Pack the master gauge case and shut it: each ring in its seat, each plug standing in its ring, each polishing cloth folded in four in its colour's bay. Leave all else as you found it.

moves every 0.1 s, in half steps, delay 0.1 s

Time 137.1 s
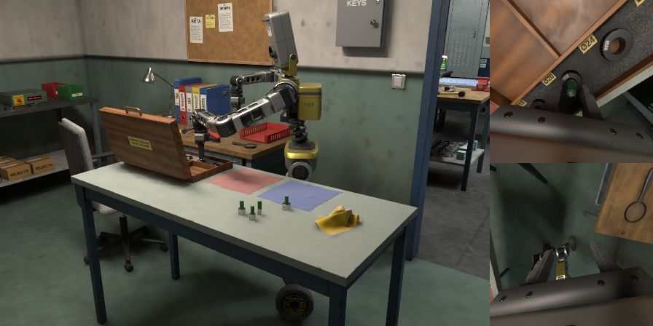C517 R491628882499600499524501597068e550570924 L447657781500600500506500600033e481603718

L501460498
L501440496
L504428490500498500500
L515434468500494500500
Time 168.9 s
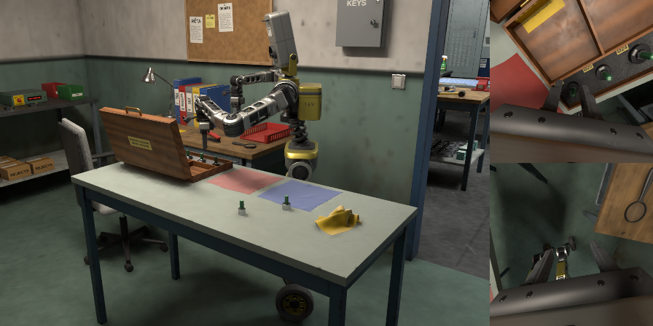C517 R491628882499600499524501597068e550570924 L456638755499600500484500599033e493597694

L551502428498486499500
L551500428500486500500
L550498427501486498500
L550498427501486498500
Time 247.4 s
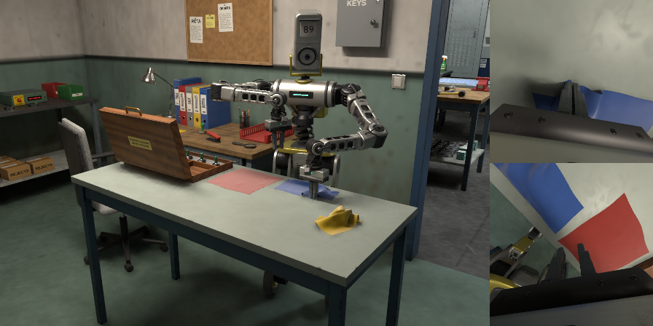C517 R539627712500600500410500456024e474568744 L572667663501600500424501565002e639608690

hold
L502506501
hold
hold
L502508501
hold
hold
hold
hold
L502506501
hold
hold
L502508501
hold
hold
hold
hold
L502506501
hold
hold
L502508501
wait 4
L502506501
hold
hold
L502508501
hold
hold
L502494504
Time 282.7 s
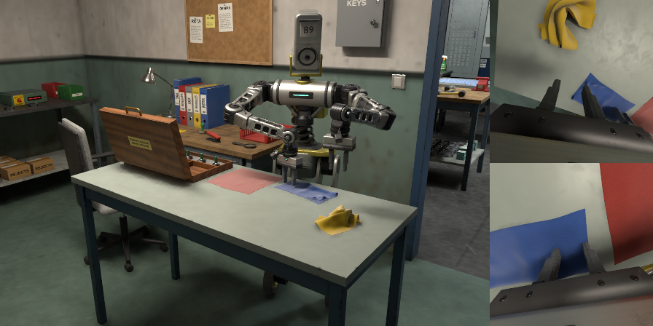C517 R551666702500600500433500574042e489592735 L590628638501600500412501547040e643589684

R500506500
R500506500
R500506500500500500494
R502506501
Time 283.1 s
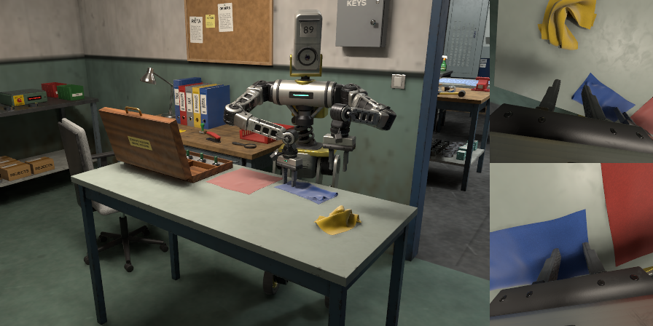C517 R551667702500600499433500574036e489593735 L590628638501600500412501547040e643589684

R500508500
R500508500
R500508500500500500494
hold
R500506500
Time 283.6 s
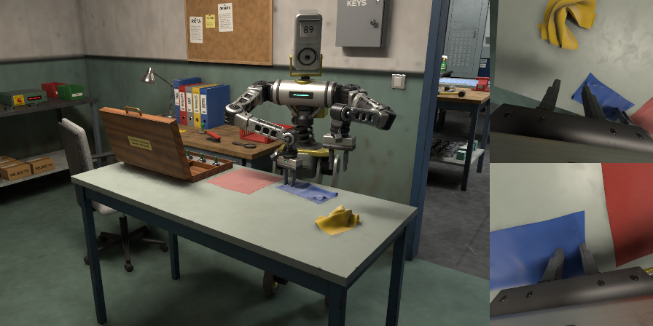C517 R551667702499600500433500574030e490593735 L590628638501600500412501547040e643589684

hold
R500506500500500500494
hold
hold
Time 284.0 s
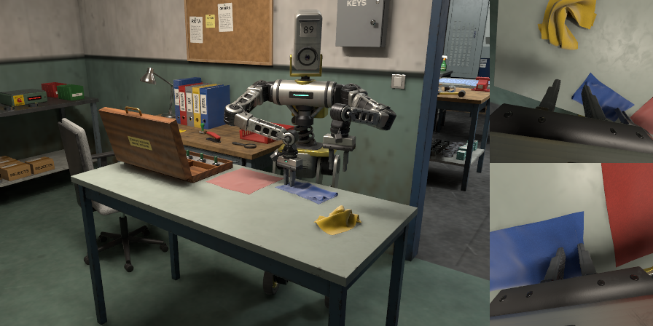C517 R551667702499600500432500574025e490593735 L590628638501600500412501547040e643589684

R500504500
R500504500500500500493
R500506500
hold
hold
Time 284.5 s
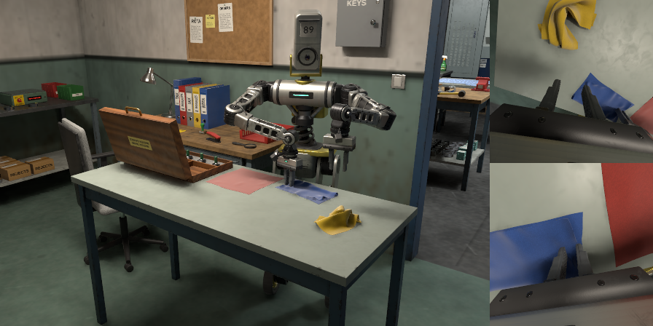C517 R551667702499600500432500574018e490593735 L590628638501600500412501547040e643589684

R500506500501500498494
hold
hold
hold
R500506500498500499495
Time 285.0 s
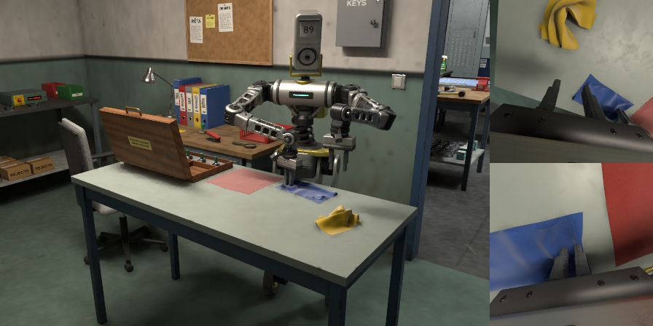C517 R551667702500600500432499574013e490593735 L590628638501600500412501547040e643589684

hold
R500506500500500500500
hold
R500506500500500500495
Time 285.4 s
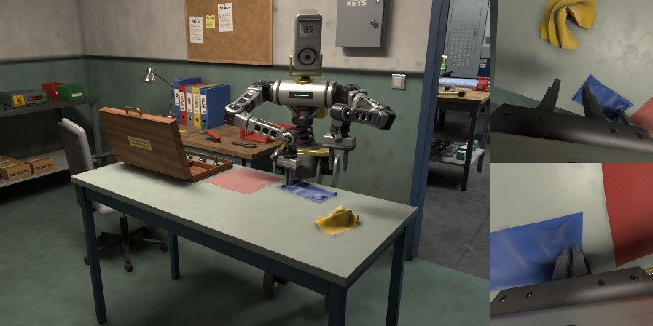C517 R551667702500600500432500574007e490593735 L590628638501600500412501547040e643589684

hold
hold
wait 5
R501494498
R501488496
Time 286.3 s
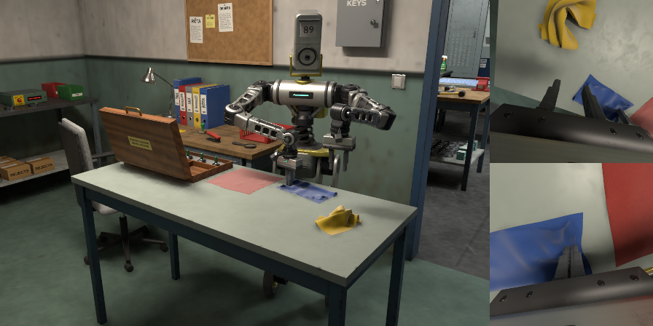C517 R551667702500600500432500574002e490593735 L590628638501600500412501547040e643589684

R504480495
R504472498
R504468498
R505470497
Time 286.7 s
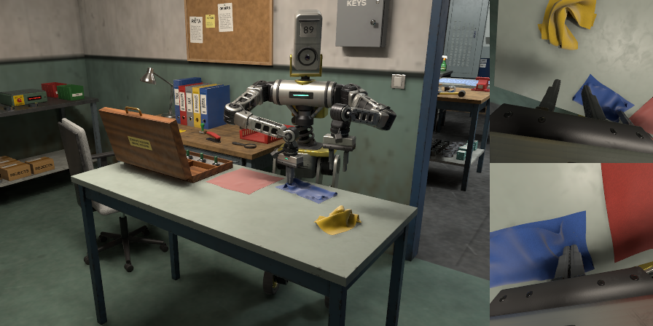C517 R552662702500600500432500574002e489591734 L590628638501600500412501547040e643589684

R504478498
R503486497
R500492497
hold
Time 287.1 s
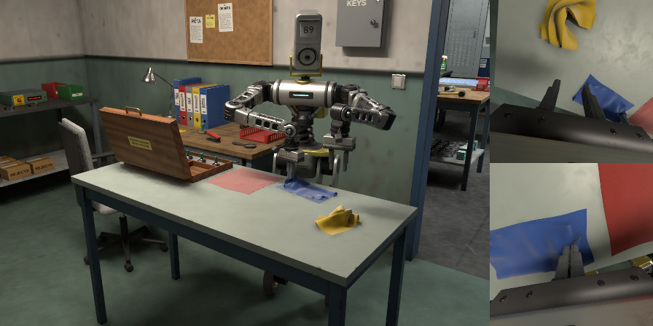C517 R552658701500600500432500574002e490589734 L590628638501600500412501547040e643589684

R500500500
hold
R500504500
R496516505
R493530508
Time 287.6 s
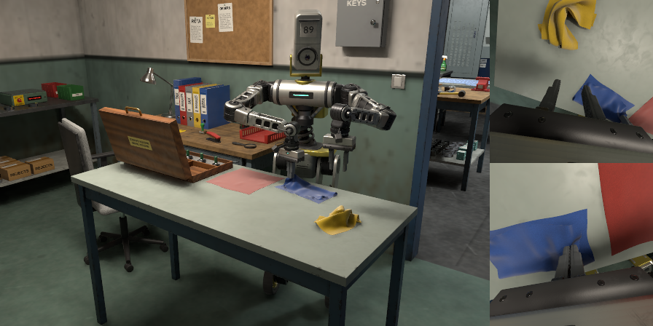C517 R552658701500600500432500574002e489590734 L590628638501600500412501547040e643589684

R493536508
R493534508
R496522505
R499508502
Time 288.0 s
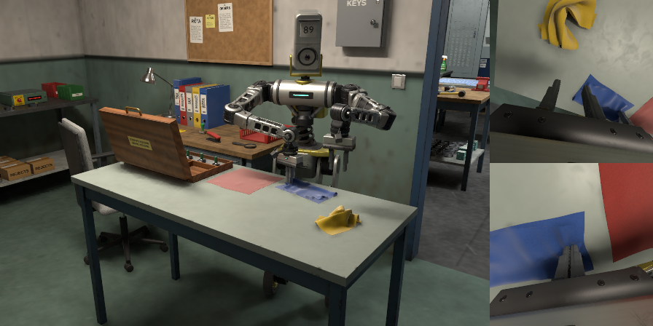C517 R551665703500600500432500574002e489593735 L590628638501600500412501547040e643589684

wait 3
R500502500
R500502500500502500514
R500502500500502500509
hold
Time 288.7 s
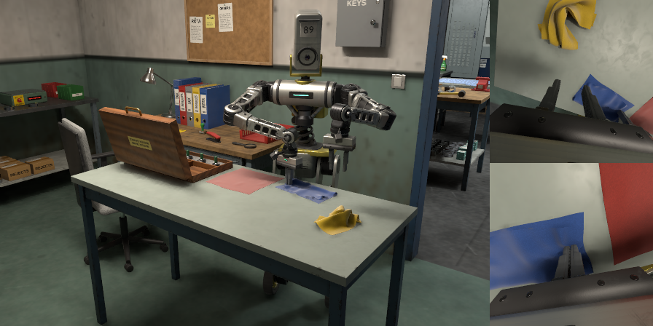C517 R551666703500600500433500574012e489594735 L590628638501600500412501547040e643589684

hold
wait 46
R500500500500500500508
hold
hold
